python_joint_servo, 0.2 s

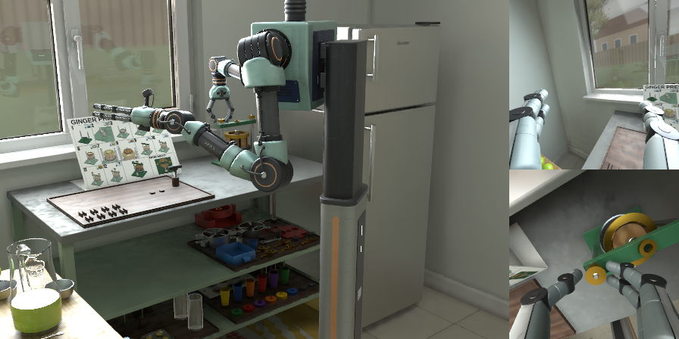R joints 53 35 44 21 -102 119, 582 -558 214, -1 1 -100, -80 -60 0, 34, tips 0 -26 146, 12 25 146, -12 25 147. L joints -15 8 132 -4 -23 91, 548 250 373, 100 -2 8, -1 -98 -18, 126, tips 0 75 145, 12 -74 147, -12 -74 147. Torso joints 852. Base. Camera -517 1692 650, 37 -89 -26, -92 -38 -1
right.servo_j([0.917, 0.602, 0.776, 0.364, -1.776, 2.069])
right.gripper.move(0.034)
right.move_thumb(0.000, -0.026, 0.146)
right.move_index(0.012, 0.025, 0.146)
right.move_middle(-0.012, 0.025, 0.147)
left.servo_j([-0.253, 0.143, 2.305, -0.062, -0.394, 1.587])
left.gripper.move(0.126)
left.move_thumb(0.000, 0.075, 0.145)
left.move_index(0.012, -0.074, 0.147)
left.move_middle(-0.012, -0.074, 0.147)
torso.move(0.852)
base.move(0.000, 0.000, 0.000)

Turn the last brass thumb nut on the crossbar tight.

right.servo_j([0.899, 0.606, 0.806, 0.373, -1.781, 1.546])
right.move_thumb(0.000, -0.025, 0.146)
